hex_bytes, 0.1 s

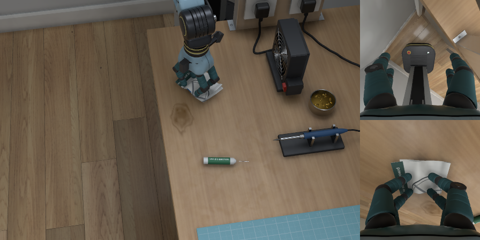R 30 1105 844, 0 100 -1, 73 0 -69, 31, tips 19 -23 131, 19 24 131, -19 23 130, -19 -23 131. L 425 1019 1219, 0 100 0, -60 0 -80, 112, tips 19 66 131, 19 -66 131, -19 -66 131, -19 66 131. Camera 1121, -1 83 55, 100 1 0

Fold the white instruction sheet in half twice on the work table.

800800800800800800CB48007F37F38007F37F38007F37E680080C7F3800800800800800800000800800800800800800800800800800800800
